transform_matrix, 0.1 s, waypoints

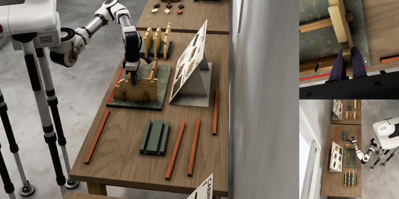R 547 -137 127, 0 0 -100, -34 -94 0, 12. Base. Camera 371 -1663 1125, 13 80 -58, 98 -18 -3
matrix: 0.940 -0.342 0.002 0.547 -0.342 -0.940 -0.004 -0.137 0.003 0.003 -1.000 0.127; gripper: 0.012
base: 0.000 0.000 0.000

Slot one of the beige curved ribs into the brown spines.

matrix: 0.940 -0.341 0.002 0.547 -0.341 -0.940 -0.004 -0.138 0.003 0.003 -1.000 0.123; gripper: 0.030
